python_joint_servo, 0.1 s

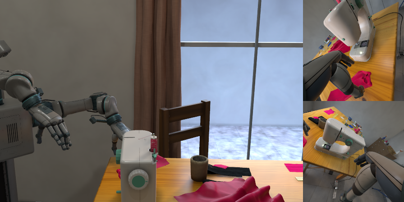R joints 158 -1 24 75 11 -56 8, 599 0 1029, 0 0 -100, 88 48 0, 93, tips 15 -10 122, 21 103 119, 4 105 123, -13 105 119, -28 101 98. L joints 117 86 77 118 -81 -84 64, 522 337 863, 3 0 -100, -99 -10 -3, 72, tips 15 -4 122, 21 -91 122, 4 -92 123, -13 -92 120, -28 -91 103. Torso joints 611. Camera 1686 -515 1488, -73 63 -26, 66 75 0
right.servo_j([2.765, -0.013, 0.414, 1.311, 0.198, -0.978, 0.133])
right.gripper.move(0.093)
right.move_thumb(0.015, -0.010, 0.122)
right.move_index(0.021, 0.103, 0.119)
right.move_middle(0.004, 0.105, 0.123)
right.move_ring(-0.013, 0.105, 0.119)
right.move_little(-0.028, 0.101, 0.098)
left.servo_j([2.039, 1.500, 1.346, 2.055, -1.420, -1.465, 1.121])
left.gripper.move(0.072)
left.move_thumb(0.015, -0.004, 0.122)
left.move_index(0.021, -0.091, 0.122)
left.move_middle(0.004, -0.092, 0.123)
left.move_ring(-0.013, -0.092, 0.120)
left.move_little(-0.028, -0.091, 0.103)
torso.move(0.611)

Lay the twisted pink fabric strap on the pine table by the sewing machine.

left.servo_j([2.109, 1.510, 1.386, 2.075, -1.319, -1.621, 1.205])
left.gripper.move(0.081)
left.move_thumb(0.015, 0.001, 0.122)
left.move_index(0.021, -0.096, 0.121)
left.move_middle(0.004, -0.096, 0.123)
left.move_ring(-0.013, -0.097, 0.120)
left.move_little(-0.028, -0.096, 0.102)
